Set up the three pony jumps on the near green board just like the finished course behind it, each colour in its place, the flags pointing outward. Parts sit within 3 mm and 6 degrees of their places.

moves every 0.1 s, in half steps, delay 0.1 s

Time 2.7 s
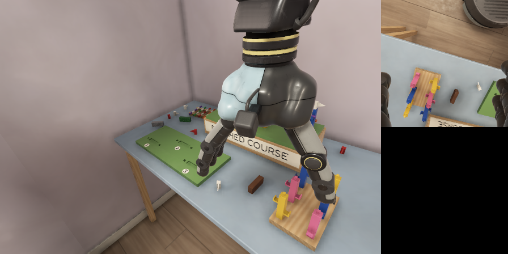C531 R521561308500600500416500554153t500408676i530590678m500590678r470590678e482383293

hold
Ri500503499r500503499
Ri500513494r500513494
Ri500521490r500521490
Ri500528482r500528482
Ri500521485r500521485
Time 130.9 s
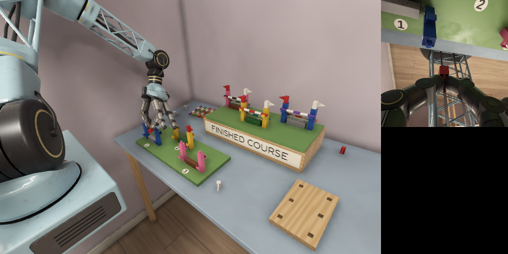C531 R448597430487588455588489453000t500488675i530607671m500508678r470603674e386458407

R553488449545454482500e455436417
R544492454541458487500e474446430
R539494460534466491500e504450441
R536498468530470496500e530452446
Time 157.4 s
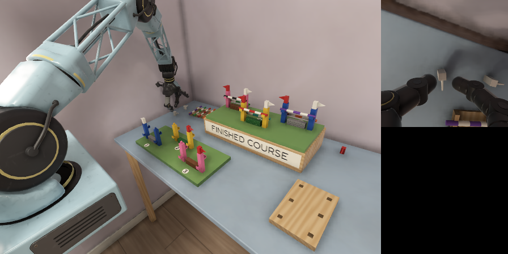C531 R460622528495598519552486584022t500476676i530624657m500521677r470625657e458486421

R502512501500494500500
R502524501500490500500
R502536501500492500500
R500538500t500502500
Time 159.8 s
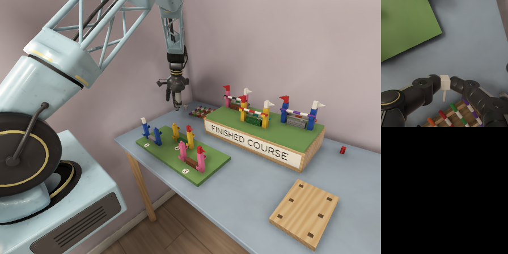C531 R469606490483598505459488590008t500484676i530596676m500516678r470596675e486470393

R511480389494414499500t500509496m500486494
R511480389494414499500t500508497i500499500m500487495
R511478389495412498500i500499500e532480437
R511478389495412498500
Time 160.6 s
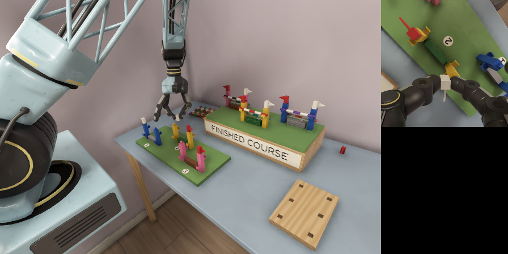C531 R475597442496599486401494485009t500484676i530594676m500516678r470595676e496457363

R511482385497418497500e499460417
R511486385499432497500e496462413
R511494391498448499500e492464418
R508510412498466499500e495478446
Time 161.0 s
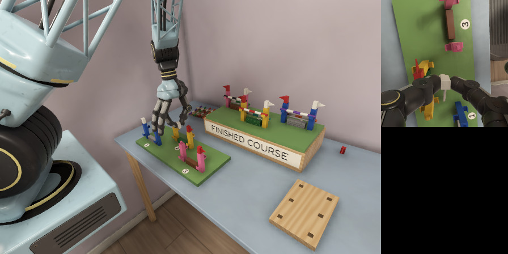C531 R477594418506599486422496438009t500484676i530594676m500516678r470595676e494448345

R507526440498484499500e503494473
R503528469498494499500t500507497m500488495
R501520487
R499510497
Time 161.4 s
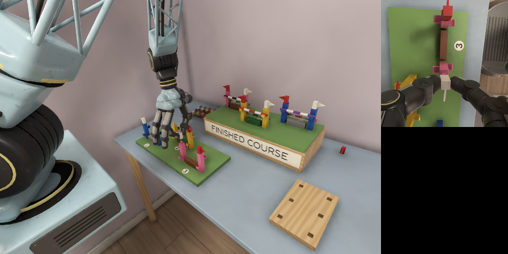C531 R478599409508599486427496432009t500484676i530594676m500516678r470595676e495448342

R500504500t500508497m500487495
Rt500509497
Rm500486494
R500500500499500502500
R502500501498500504500
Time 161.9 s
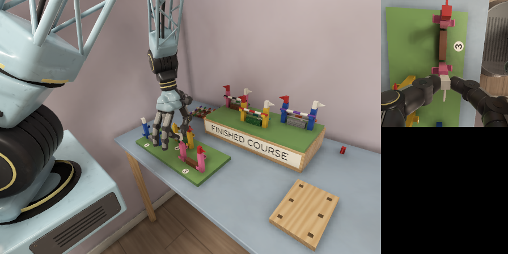C531 R478600409507599486427496432009t500484676i530594676m500516678r470595676e496448342

R504502502499500506500
R502504501499500508500m500487495
R503506499497498507500
R502506501498498505500
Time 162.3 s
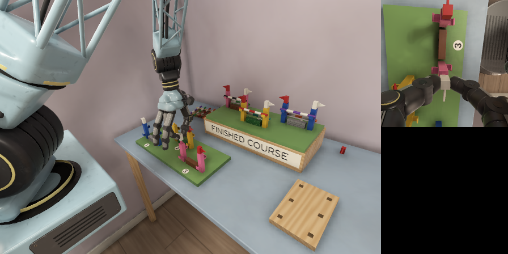C531 R478601409503599485427491432009t500484676i530594676m500516678r470595676e499451341

R499506502
R498506499
R500506500
R500506500
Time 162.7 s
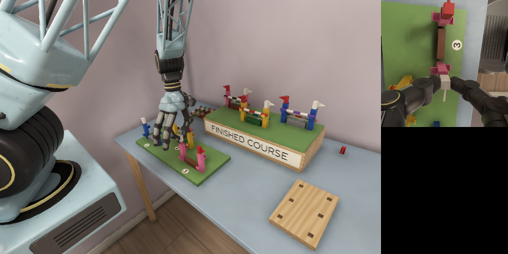C531 R478602409501599484428490431009t500484676i530594676m500516678r470595676e501452341

R500506500t500508497m500488496
R500506500
R500506500
R500506500
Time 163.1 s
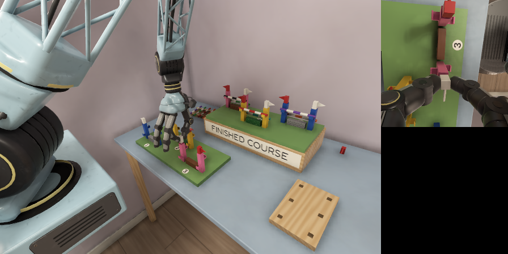C531 R478603409501599484428490431009t500484676i530594676m500516678r470595676e501453342

R500506500t500507497m500489495
R500504500
Rm500489496
Rm500488495
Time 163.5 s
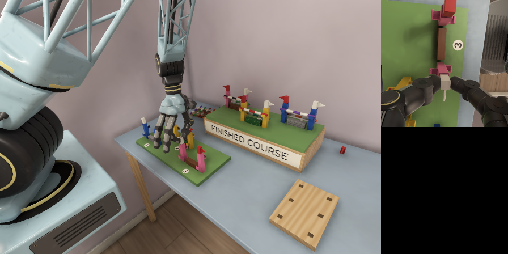C531 R478604410501599484428490431009t500484676i530594676m500516678r470595676e501454343

Rt500509496m500485494
Rt500507497m500488495
Rt500502499m500496499
R500502500t500499500m500501500
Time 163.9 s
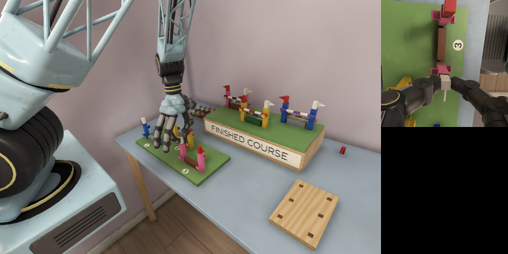C531 R478604409501599484428490431009t500484676i530594676m500516678r470595676e501454343

hold
Rt500499500m500501500
Rt500499500m500501500
Rt500496500m500503500
R500496500t500491500i500510495m500507500r500510495
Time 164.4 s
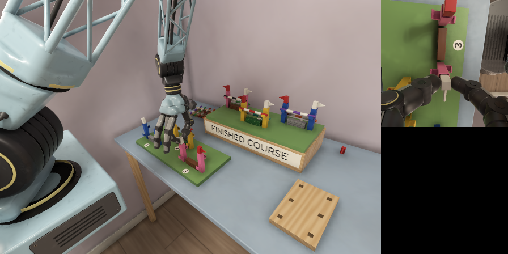C531 R478605410501599484428490431014t500482676i530594676m500519679r470595676e502454343

R500492500t500491500i500517491r500517491
R501482498i500517491m500504500r500517491
R501470498t500499500i500516489m500499500r500516490
R507456494500502500500i500514489r500514490
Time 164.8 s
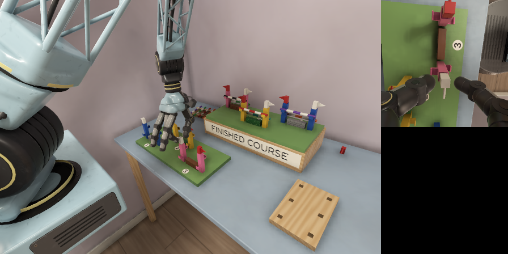C531 R479601409501599484428490431028t500474676i530612667m500524679r470612667e500451341

R518450488500506500500i500512491r500512491
R542468473500518500500i500508493e491482450
R563492460500534500500i500504497r500504497e500492450
R576506455499558497500e499494458
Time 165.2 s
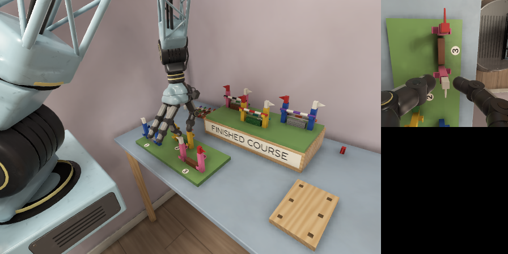C531 R487594404499599484419490442024t500475676i530623658m500523678r470624658e497447331

R574506456498576495500i500501499
R568506460498582495500
R562506464498584495500
R558506467498584495500
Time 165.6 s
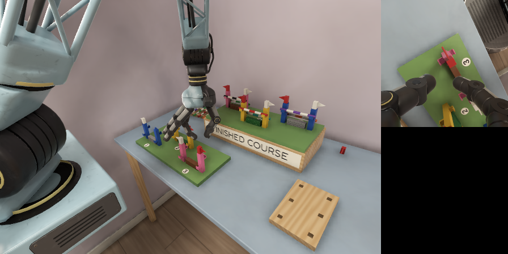C531 R502596395493599485400493498024t500475676i530624657m500522678r470624657e495445325

R557506468497584497500
R557506468495584498500e501500487
R557506468495584498500e501502487
R557506470495584498500e500500491
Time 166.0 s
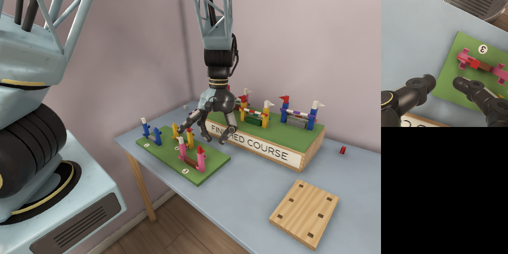C531 R514597389487598489419496559024t500475676i530624657m500522678r470624657e495444322

R557506468495582498500e501500492
R559508469496582498500
R557508468496584500500
R557508468495584502500
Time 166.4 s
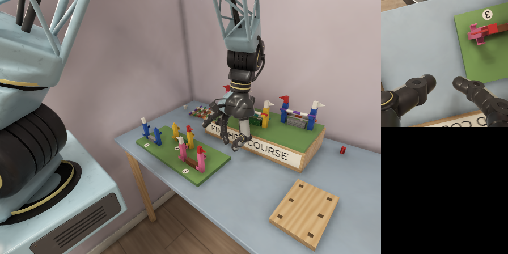C531 R527598382482598495471499596024t500475676i530624657m500522678r470624657e496445321

R557508470495584502500
R558508473495584502500
R560508474497584503500
R560508474498584504500
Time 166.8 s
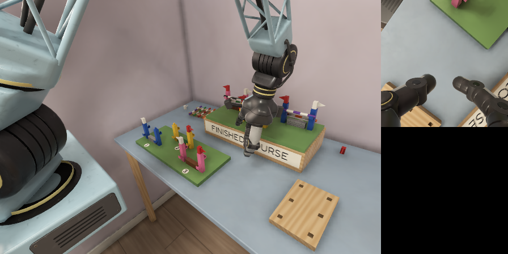C531 R539600376479598505534503594024t500475676i530624657m500522678r470624657e498447320

R558508473498582504500e510508487
R558508477498582504500e509508489
R558508477498584504500e508508492
R560508478500584504500
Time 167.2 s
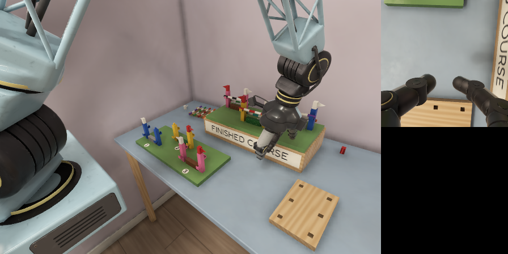C531 R552602371482597515583506555024t500475676i530624657m500522678r470624657e500449318

R557508479501584503500
R558510482501584503500
R560510483501584503500
R570512485504584502500
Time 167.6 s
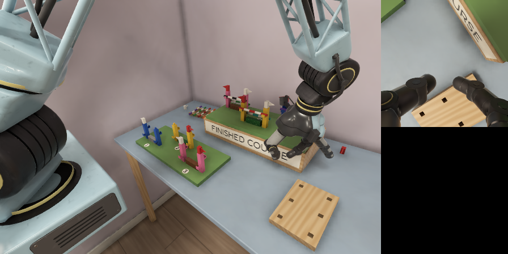C531 R565604367492597524599510494024t500475676i530624657m500522678r470624657e501450319

R583514486504580502500
R601516488504564502500
R617520497503544499500
R624524506501522498500
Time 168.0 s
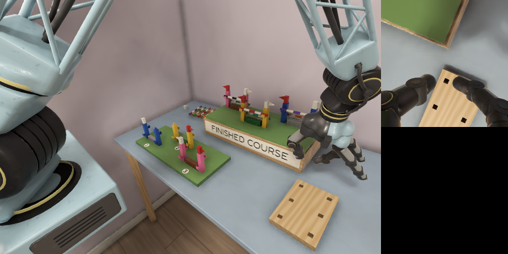C531 R587608365503596528585512449024t500475676i530624657m500522678r470624657e508458323

R623526519
R620526535
R615528551
R605526570
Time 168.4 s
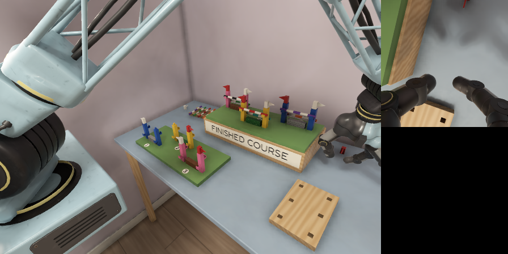C531 R613613372503596528583513446024t500475676i530624657m500522678r470624657e522476330

R594526585
R581524594
R569524596
R553522582
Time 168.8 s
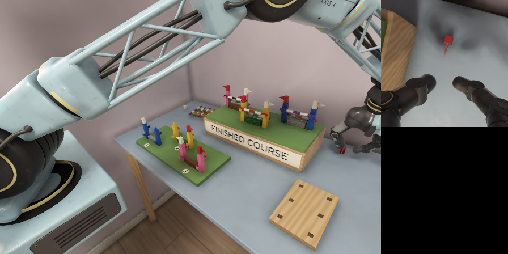C531 R631618391503596528583513446024t500475676i530624657m500522678r470624657e530498343

R537520564
R521516542
R510512522
R502506510
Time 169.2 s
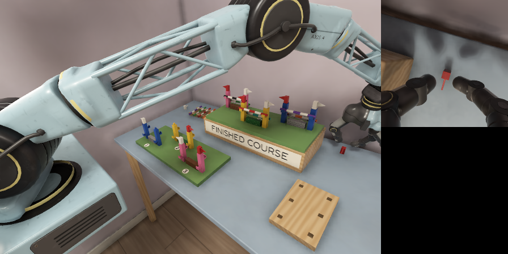C531 R637622400504596528584512446024t500475676i530624657m500522678r470624657e532510349

hold
hold
hold
R501510498
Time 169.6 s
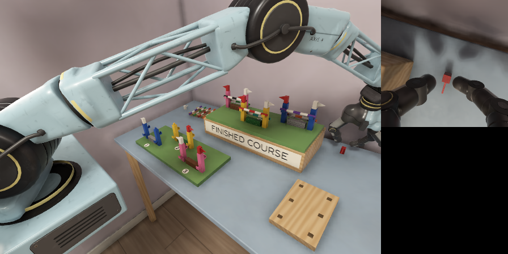C531 R637622401504596528584512447024t500475676i530624657m500522678r470624657e532510349

R501522498
R501534498
R500536500t500502500m500497500
R500528500t500505500m500494500
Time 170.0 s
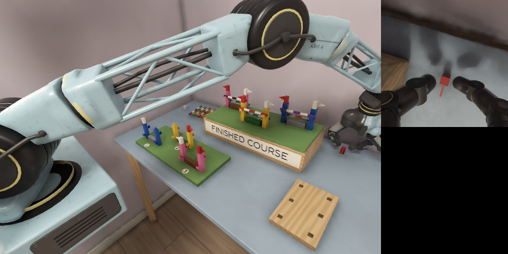C531 R637629401504596528584512447024t500475676i530624657m500522678r470624657e533515349

R500516500
Rt500505500m500494499
Rt500505500m500495499
Rt500502500m500499500
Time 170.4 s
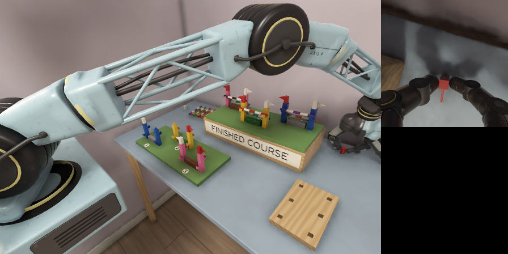C531 R637631401505596528584512447013t500481676i530624657m500516678r470624657e534516349

Rt500507497i500497503m500487495r500497502
R499500502500498500500t500514493i500494505m500475488r500493506
Rt500518492i500493506m500471485r500493506
Rt500516493i500492506m500474487r500492506
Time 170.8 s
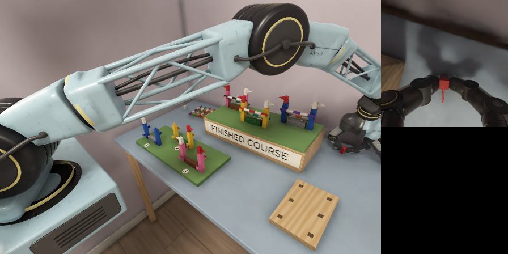C531 R637631401504596528584512447008t500483675i530620661m500514677r470619661e534516349

R501496498i500492506m500474487r500492506
R502486496i500492506r500492506
R503470493i500492505r500492505
R503444479i500492505r500492505
